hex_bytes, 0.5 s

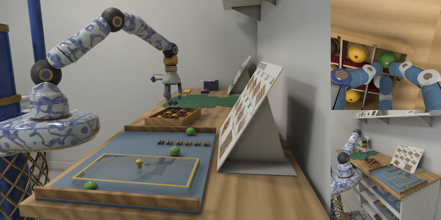R 25 239 1422, 0 100 -1, 64 0 77, 11, tips 0 -14 146, 11 7 146, -12 6 147. Base. Camera 307, -1 19 98, 100 4 0

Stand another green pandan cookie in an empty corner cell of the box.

76B6418307F97FCA2EEBC800800800800800800800800800800800800
